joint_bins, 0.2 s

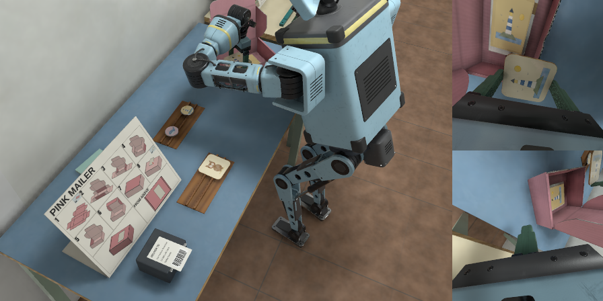R joints 117 85 -103 128 -76 48 -126, 401 -272 924, 21 58 -79, 27 74 62, 0. L joints 104 24 -78 109 -98 101 -22, 436 65 931, 0 1 -100, -96 27 0, 94. Torso joints 415. Base. Camera -465 1170 2041, 42 -48 -77, -75 -66 0

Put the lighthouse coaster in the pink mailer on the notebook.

128 128 128 128 128 128 128 1 129 106 125 111 124 126 128 207 128 128 128 128
